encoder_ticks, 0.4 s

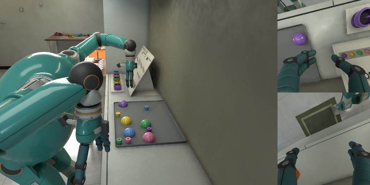R joints -28 81 82 124 -72 115 135, 250 -480 168, 0 0 -100, 36 93 0, 126, tips 0 -75 146, 12 74 147, -12 74 147. L joints 111 92 -74 122 -76 87 130, 429 280 107, 2 -1 -100, 26 96 0, 39, tips 0 29 146, 12 -28 147, -12 -27 147. Torso joints 393. Base. Camera 301 -908 543, 14 91 -38, 99 -14 2
1725,2968,2983,3456,1224,3360,3585,126,0,-75,146,12,74,147,-12,74,147,3308,3097,1206,3440,1185,3040,3533,39,0,29,146,12,-28,147,-12,-27,147,393,0,0,2048

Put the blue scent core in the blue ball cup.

1726,2967,2984,3455,1224,3360,3585,126,0,-75,146,12,74,147,-12,74,147,3337,2871,1212,3318,1157,3072,3589,39,0,29,146,12,-28,147,-12,-28,147,393,0,0,2048
